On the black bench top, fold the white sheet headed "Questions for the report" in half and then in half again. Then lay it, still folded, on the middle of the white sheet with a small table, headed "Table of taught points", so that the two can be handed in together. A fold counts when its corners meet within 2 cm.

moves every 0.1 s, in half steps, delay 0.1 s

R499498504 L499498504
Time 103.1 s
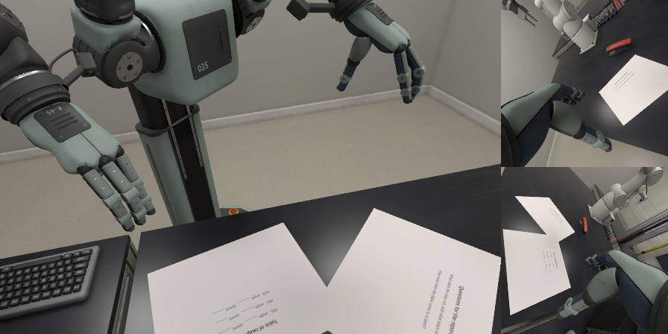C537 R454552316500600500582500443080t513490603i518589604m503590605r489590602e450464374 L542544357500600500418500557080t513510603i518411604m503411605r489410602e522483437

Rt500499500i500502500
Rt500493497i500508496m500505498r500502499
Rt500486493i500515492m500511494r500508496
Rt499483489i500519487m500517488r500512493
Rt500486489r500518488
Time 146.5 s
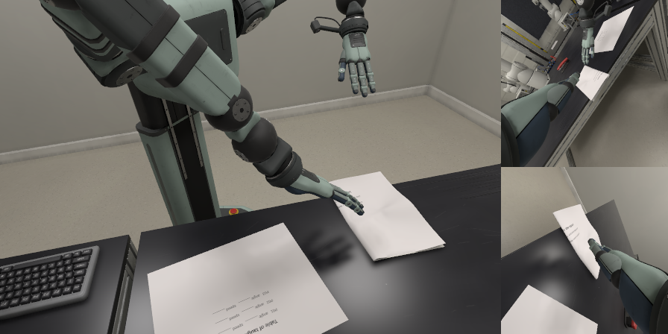C537 R518600345501598480599503517025t547587563i522621581m504628586r485621583e454495336 L552570424500600499498501600024t547413562i522379581m504374589r485378582e550509516

R501516498490498497500r500501499 L475546487491490495500m500501500
R503524497488498497500t501500500 L466568482486484492500m500497496
R505530497485498496500 L456584477482480491500
R505532495485496496500 L453586474482478491500
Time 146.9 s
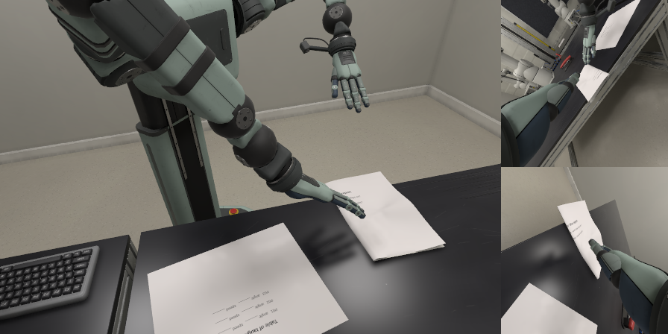C537 R519605344503596472598502518025t548587563i522621581m504629585r485622582e458498336 L546583420505599490488510599023t547413562i522379581m504375590r485378582e554514514

R505530497485496496500t498501500 L453588474482478489500
R503526497487498496500t497501500 L453586474482480489500
R501520498490498497500 L458576478484480489500
R500512500t499500500 L465562484488484492500
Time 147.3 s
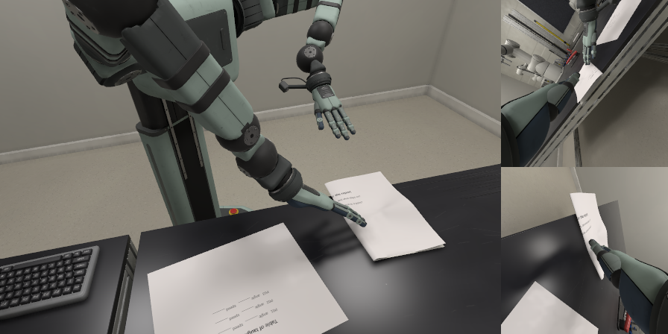C537 R520610343506593464598502520024t545588563i522621581m504629585r485622582e463503336 L538601414514597480475523594024t547413562i522379581m504374589r485378582e560529503

R498506499t501500500 L472550488490486493500m500501500e494616490
R498504501 L475546487491488493500m500497496e481630493
R498506501t501500500 L478546488491488493500m500497496
R498506499 L479546486492488492500
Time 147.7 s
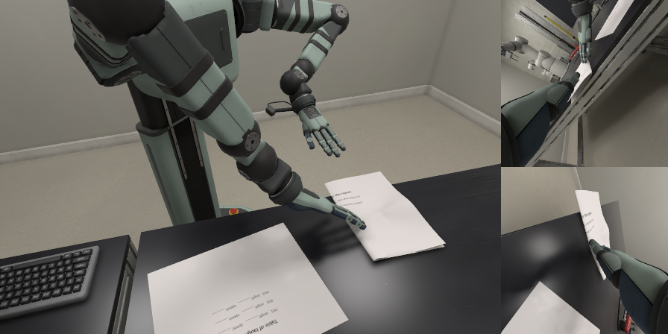C537 R520612343506593463598501521024t546587563i522621581m504629585r485622582e463504336 L532611411520595476468530590024t547413562i522379581m504374590r485378582e557555500

R498506499t501500500 L481546486492488492500
R498506499t500500499 L480546484492488492500m500497496
R498504501t499500500 L486544477492490492500
R498504501t497501500 L492542471
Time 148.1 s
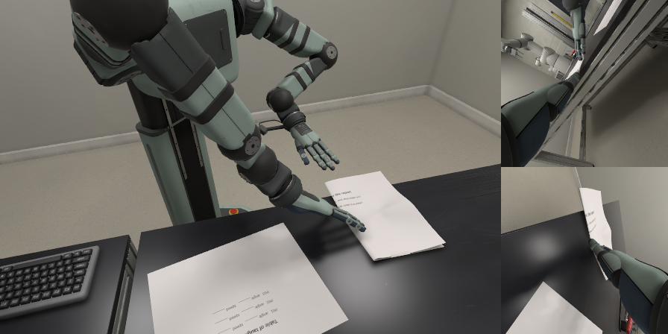C537 R520613343506593463598501521025t548587562i522621581m504629585r485622582e464505335 L529621408527593474462535586024t547413562i522379581m504374589r485378582e548575491

Rt499500500 L501536467497496497500e489520472
R500500500t498501500 L505528466e496508478
Rt501500500 L505518468m500501500
Ri501499501 L505506468m500497496
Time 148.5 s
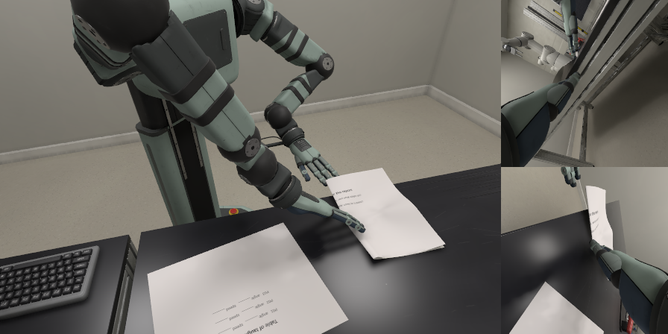C537 R520614343506593463598501521024t546588562i522621581m504629585r485622582e464506335 L530627401529592473461537584024t547413562i522379581m504374590r485378582e547578486

L505500468m500497496
Rt501499500 L507496469
L503496476
L500498484
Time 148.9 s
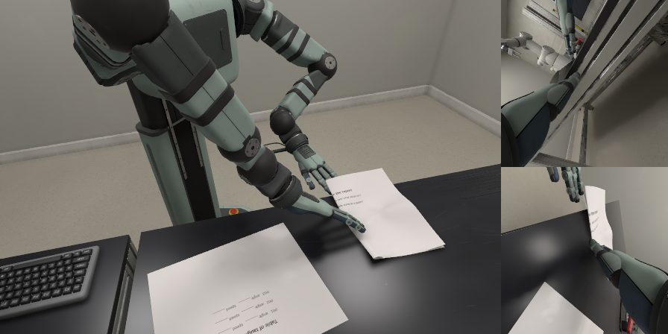C537 R520614343506593463598501521025t547587562i523621581m504629585r485622582e464506335 L531627394529592473461537584024t547413562i522379581m504374589r485378582e548577481

Ri500499501 L500498494
hold
Rt500501500i500499502
hold
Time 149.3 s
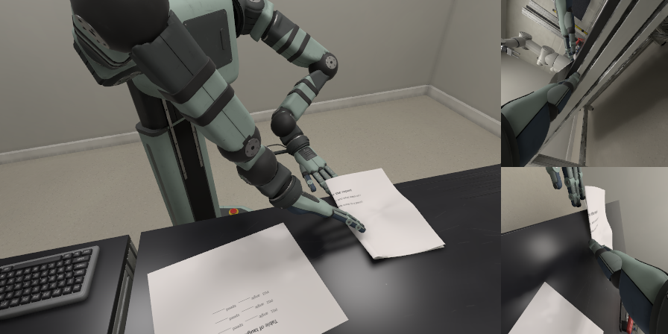C537 R520614343506593463598501521025t547587562i522621581m504629585r485622582e464506335 L531627393529592473461537584024t547413562i522379581m504374589r485378582e548576481

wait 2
Ri501499501 L498498501
R499500502
Ri501499500
Ri501499500 L497498503
Ri501499500
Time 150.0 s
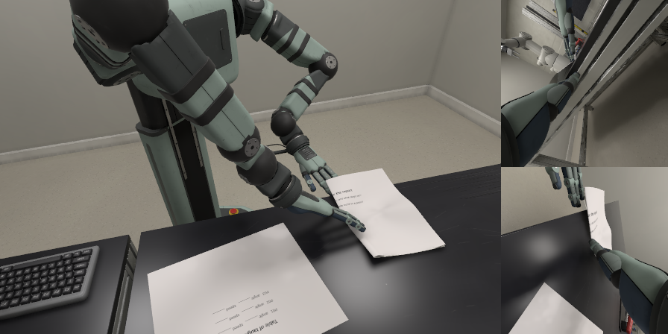C537 R520613343507593464598501521024t547587562i522620583m504629585r485622582e464506335 L531627393529592473461537584024t547413562i522379581m504374589r485378582e548576481

Ri501499499
R498502499503500503500i501499499 L498496501m500501500
R498504499509500505500i501499498 L499492502m500497496
R498504499517500507500i501500497 L499480502502500499500
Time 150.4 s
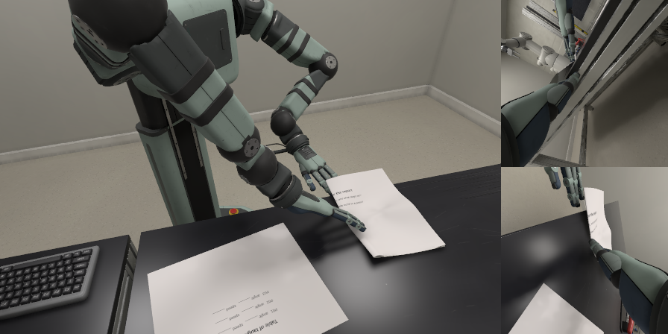C537 R520613343506594466598501521024t547587562i522620583m504629585r485622582e463506335 L531627393529592473461537584023t547413562i522379581m504375591r485378582e548576481

R498504501525500509500i502502494 L499466502
R498502499526500509500i502501496 L498452499504500499500m500497496e513484499
R498502501523500506500i501501497m500500501 L499446496506500500500e515480500
R499502502515502504500i500500501 L498444491508500502500m500501500e513482504
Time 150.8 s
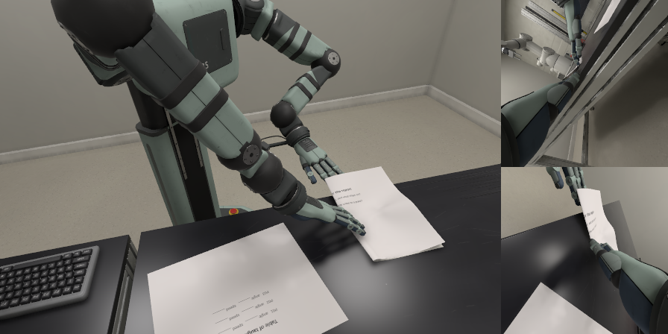C537 R520614344501599483598502521025t547587562i524621577m503630584r485622582e460506333 L532618393529593476462534586024t547413562i522379581m504374589r485378582e550573480

Ri499500504 L500446484508500502500m500497497e503498513
R500500500501500502500i499499504m501497504 L500448479506500502500e477534525
L502456480506500500500
L503462482508500500500m500500499
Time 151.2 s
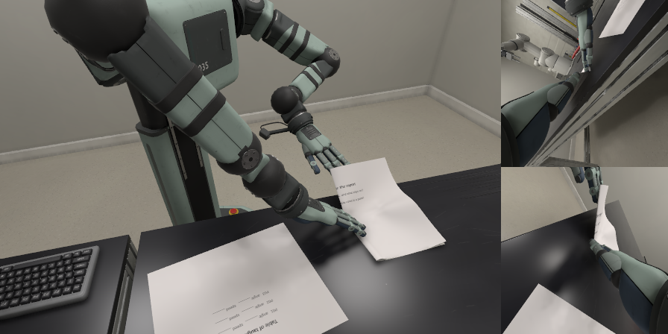C537 R520614344501599487598502521026t547587562i523621581m503631584r485622582e459507332 L532608388528594481461529587025t547413562i522379581m504372587r485378582e547578483

L509464475510498501500m500500499
R498502501 L511464470512498503500
Rm501497503 L511468470512498503500m500497496
L507476475508500502500
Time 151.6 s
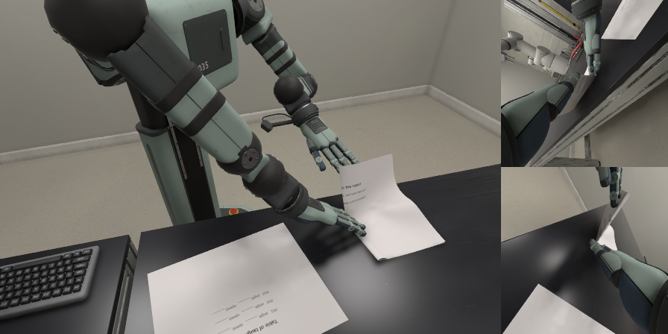C537 R520614344501599487598502521025t547587562i523620581m503631584r485622582e459507332 L533601383526596489460521589024t547413562i522379581m504374590r485378582e529594477

Rm501496504 L504486485504500501500
Rm501494505
Rm501494506 Lm500501500
Ri499500501 Lm500498497
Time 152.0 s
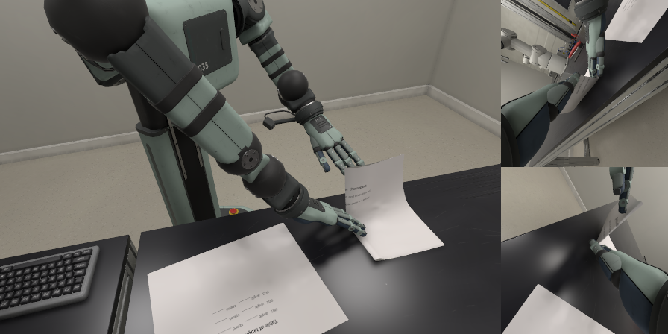C537 R521614344501599487598502521025t547587562i523620581m503629584r485622582e459507332 L534599381525596491460519590024t547413562i522379581m504374590r485378582e526595473

Rm501493507 Lm500497496
Rm501495505
Rm501495506
Rm501495505
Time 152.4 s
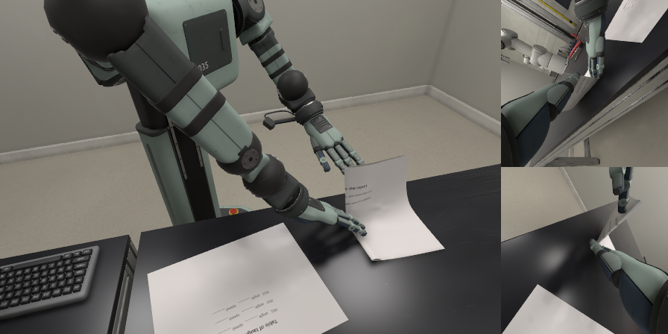C537 R521614344501599487598502521025t547587562i522621581m503629585r485622582e459507332 L534599381525596490460520589024t547413562i522379581m504374589r485378582e527595473

hold
Ri501500500m501495506
hold
Rm501495506
Rm501495505
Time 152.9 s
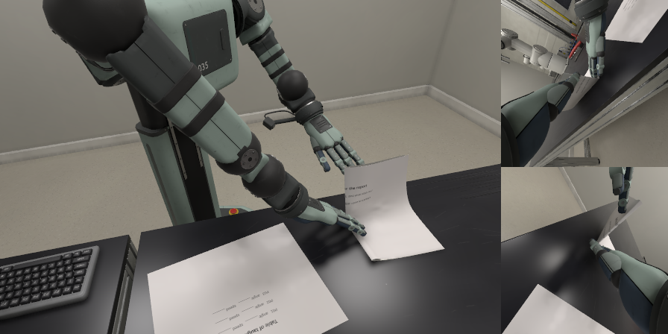C537 R520614344501599487598502521025t547587562i523621581m504629586r485622582e459507332 L534599381525596490460520589024t547413562i522379581m504374589r485378582e527595473

hold
L502496494m500501500
Rm501495506 L502490484504500501500m500497496
L506486471508498500500
L507484458510498501500
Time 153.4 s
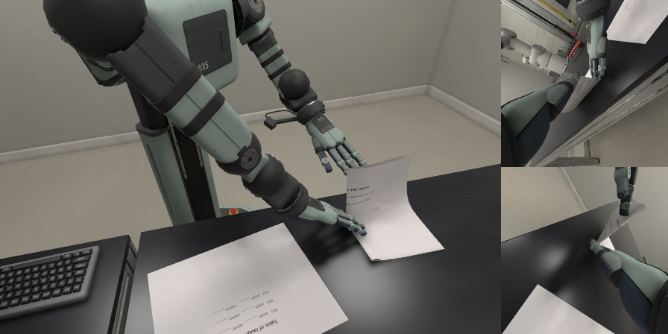C537 R520614344501599487598502521025t547587562i523621581m504629586r485622582e459507332 L534597377525597493459517590024t547413562i522379581m504374590r485378582e525595468

L510488451513498499500m500497496
Rm501496505 L508494448515500498500
L508500450517500499500m500501500
Rm501496504 L509506453517500499500m500497497
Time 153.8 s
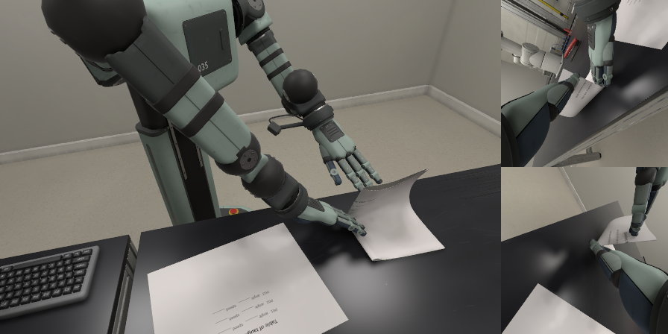C537 R520614344501599487598501521025t547587562i523621581m504629586r485622582e459507332 L537596367526597504459507591023t547413562i522379581m504374590r485378582e524591453

L509510461513500497500
Rm501495505 L506510471509500496500m500496495
Rm500496504 L504506487504500499500m500500499
Rm500497503 L501500496
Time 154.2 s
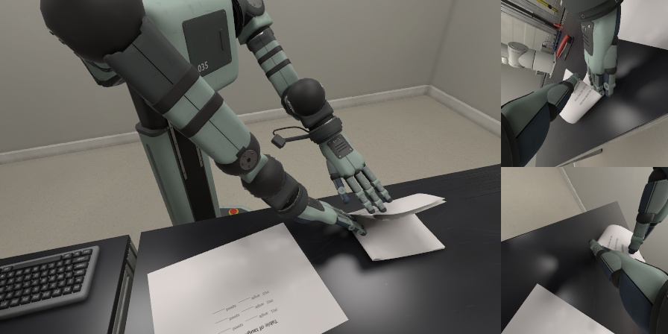C537 R521614344502599487598501521024t547587562i523621581m504628587r485622582e459507332 L538598360528595512459501591024t547413562i522379581m504373589r485378582e523587446

L499500502500500500500m500501500
Rm500497502 Lm500496496
Rm500497502
R496504501m500497501
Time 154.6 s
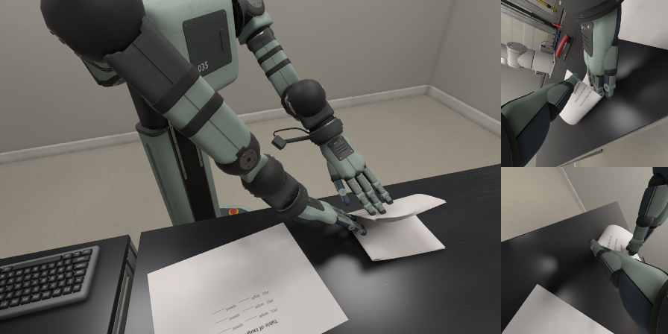C537 R521614344502599487598501521024t547587562i523621581m504628587r485622582e459507332 L538598360528595512459501591024t547413562i522379581m504373589r485378582e523587446

R496500501 Lm500500499
R494498498m501497501 Lm500500499
R492494498m501497501 Lm500500499
R485494496m500496502 Lm500497496
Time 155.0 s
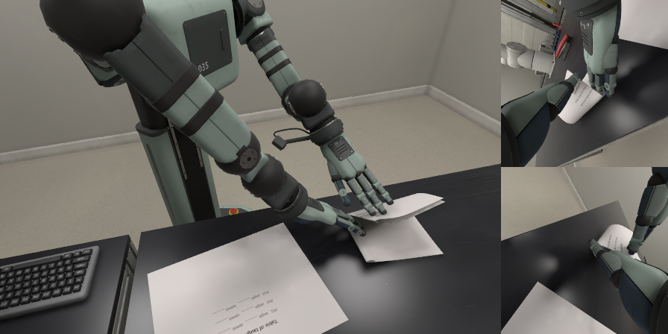C537 R520613343500599487598502521023t547587562i523621581m504627586r485622582e458506332 L538598360527595512459501591023t547413562i522379581m504375590r485378582e523587446

R479496494m500497502
R471496492m500499502
R465494490
R459490491 L501502498
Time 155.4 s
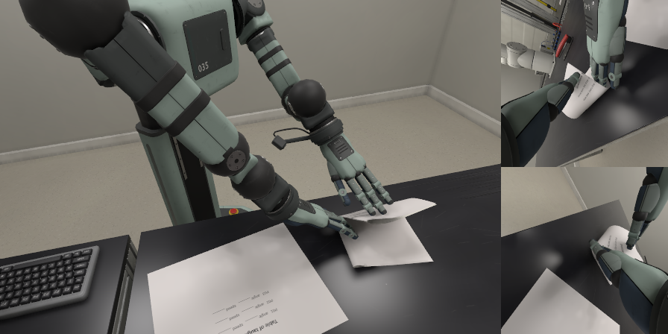C537 R514613341500599486598503521023t547587562i523621581m504625588r485622582e453505331 L538598360527595512459501591024t547413562i522379581m504374589r485378582e523587446

R455486491502500501500m500501500 L502508492502500501500
R458476493506500502500m500502499 L504516487506500500500
R462464494510500503500 L505524483508500500500m500501500
R467456493512500501500m500502499 L503528482508500500500m500497496
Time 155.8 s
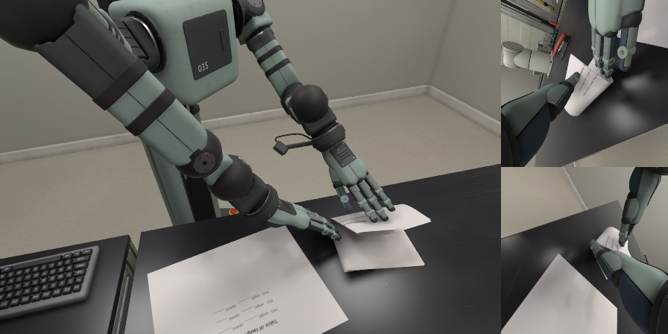C537 R505608339499600490598503521023t547587562i523621581m504627587r485622582e444501329 L539602357527595516458497591024t547413562i522379581m504374590r485378582e522585443

R468452495512500501500m500502499 L502528484506502500500m500497496
R470456496512500501500m500502499 L501530488507502498500e502488486
R476466497510500503500 L502532494507500498500
R487478501506500502500 L502528499506500500500
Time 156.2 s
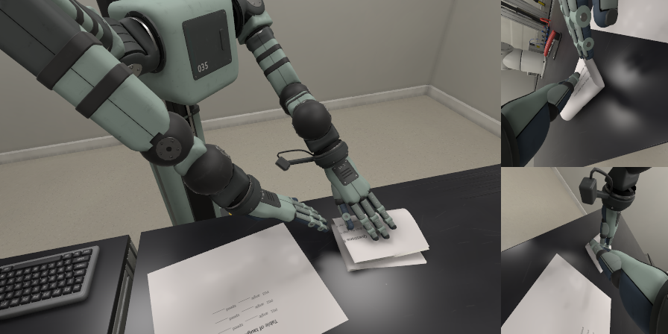C537 R499599338498600498598502521025t547587562i523621581m504629586r485622582e433495330 L540608355528594521459492591024t547413562i522379581m504374589r485378582e522583441

R495490503 L501520498504500501500
L500510500502500501500
hold
Lm500500499
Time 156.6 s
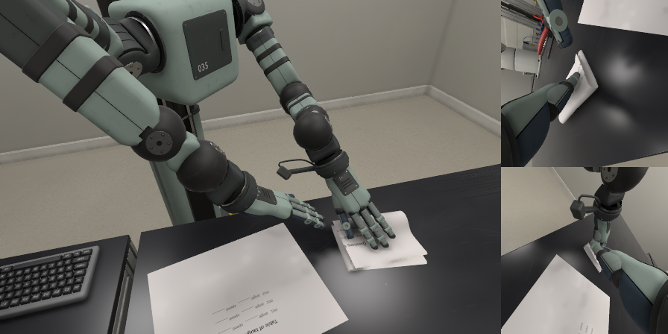C537 R499598338498600499598502521025t547587562i523621581m504629586r485622582e432495331 L540611354528593523459490591024t547413562i522379581m503374589r485378582e522583440

Lm500497495
Lm500499498
Lm500496493
Lm500496493
L501500504m500498496
Lm500500498
Lm500501500
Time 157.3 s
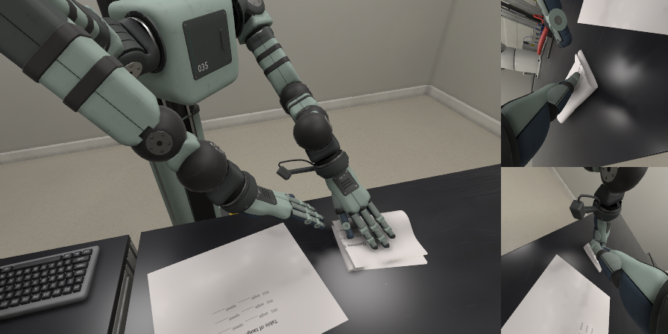C537 R499598338498600499598502521025t547587562i523621581m504629586r485622582e432495331 L540611354528593523459490591025t547413562i522379581m503372588r485378582e522583440

Li500500499
hold
Lm501497495
Li500500499m501499498
Li500500499m501496493
Rm500500499 Lm501499496
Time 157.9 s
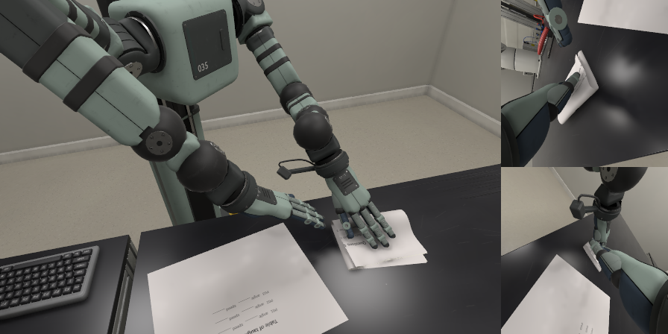C537 R499598338498600499598502521025t547587562i523621581m504629586r485622582e432495331 L540611354528593523459491591023t547413562i522380583m503374589r485378582e522583440

Rt507495503i499497504m499500500 Lm501496492
Rt518475516i497488512m499493506r501496504 Li501499498m500499498
Rt513450531i496478518m499481513r502489510 Li501499497m500500501
Rt487429538i496477516m500468516r503481515 Li501499497
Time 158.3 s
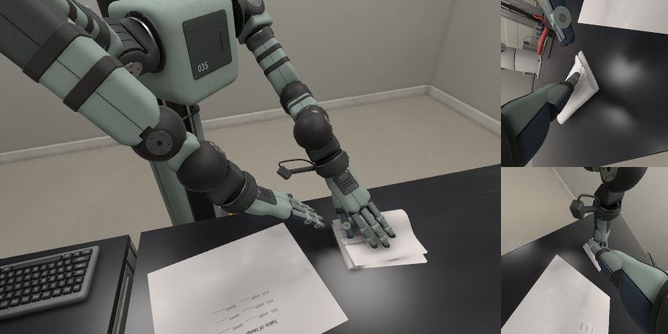C537 R499598338498600499598502521031t559575571i521614589m503624591r486620584e432495331 L540611354528593523459491591025t547413562i522381583m504370583r485378582e522583440

Rt455426528i497480512m500469511r503478514 Li501499496m500501501
Rt457448513 Li501499495
Rt471473501r501486506 Li501497493
Rt489487497i500498501r501492503 Li501497495
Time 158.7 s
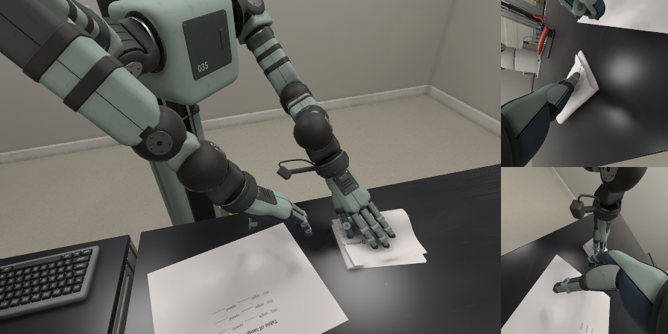C537 R499598338498600499598502521080t523498606i518590604m503591605r489597600e432495331 L540611354528593523459490591024t547413562i523380580m504372586r485378582e522583440

Rt492494498 L499498502i500497498
Rt495498499i500498501m500498500r500497500 Li500502504
R501496502 L499492502i499503505
Rt498504501r500499500 L499484504i499503505
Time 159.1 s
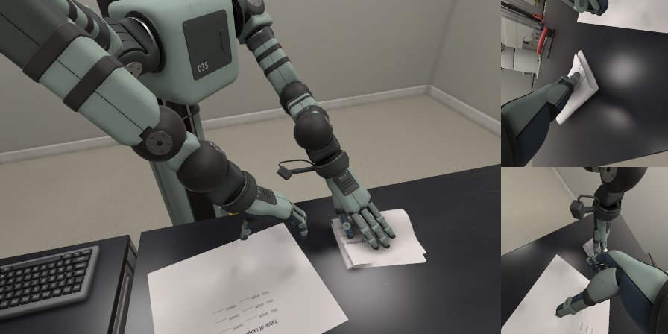C537 R499598338498600499598502521080t514490603i517589604m503589605r490589602e432494331 L540611354528593523459490591026t547413562i523378578m504371585r485378582e522583440

R499494502i500498501m500501500r500497500 L500474506
R499494504t499507502m500499500r500495500 L500468508i500500501
R499494504t500503500i500499500r500499500 L499462512
R499494502t500504500i500497500m500496500r500498500 L497458518
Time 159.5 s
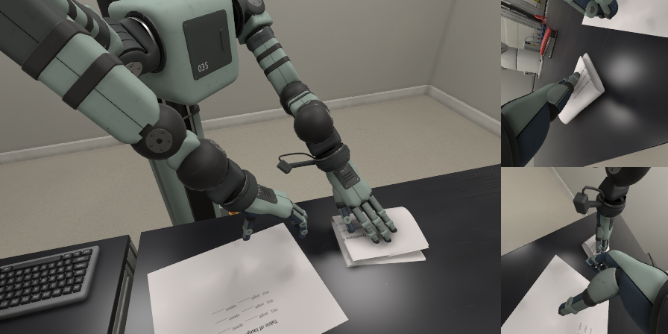C537 R499598338498600499598502521080t512495605i517586605m503588605r490585602e432494331 L540606355528593523459490591025t547413562i522379581m504371585r485378582e522583440

R499492502t500503499i500495500m500495500r500495500 L499456525
Rt500504500i500494500m500494500 L500456531
R499494504t500504500i500495500m500495500r500495500 L499456539
R501492502t500504500i500495500m500495500r500494500 L499460548
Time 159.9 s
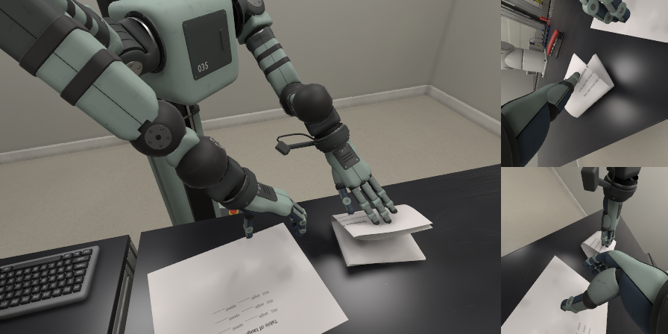C537 R499597338498600499598502521069t512499604i517580605m503583605r490581602e431493331 L540597360528593523459490591025t547413562i522379581m504371585r485378582e521584441

R517490507500502500500t500505500i500495500m500495500 L500474560494500500500
R534490512t500505500i500495500m500495500r500495500 L500490575484500500500
R551490518500504500500t500505500i500495500m500495500r500495500 L502512588475498499500
R563488520501506498500t500505500i500495500m500495500r500495500 L502524596469498498500e490556624
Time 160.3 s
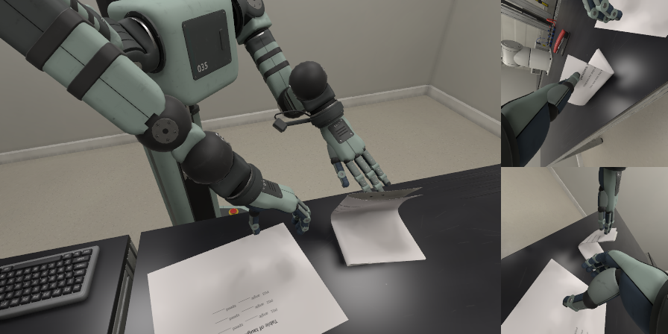C537 R503595339498600500598502520057t512505605i517574605m503576605r490574602e437492333 L539593373528595515459498591025t547413562i522379581m504371585r485378582e520593455

R567488521t500504500i500495500m500495500r500495500 L500530598467500499500
R565488520501504498500t500504500i500495500m500495500r500495500 L498530597465502499500
R555488518501504498500t500504500i500495500m500495500r500495500 L498526582469502498500
R544490514501504498500t500504500m500495500 L496520565478502498500
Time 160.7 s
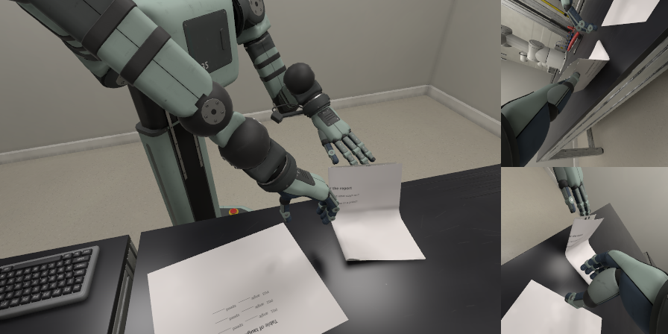C537 R517593343499600500599501517046t512510604i517568605m503570605r490568602e447492335 L539599392529595492460520589025t547413562i522379581m504371585r485378582e520599486

R538494513t500501500i500499500m500499500 L494516550482504499500e558452612
R540492511500504500500m500499500 L493516546481504501500e579422605
R552490515t500502500i500496500m500496500r500497500 L497518549481502501500e571416588
R558488516499504498500t500504500i500495500m500495500r500495500 L500516546485500500500e539440563
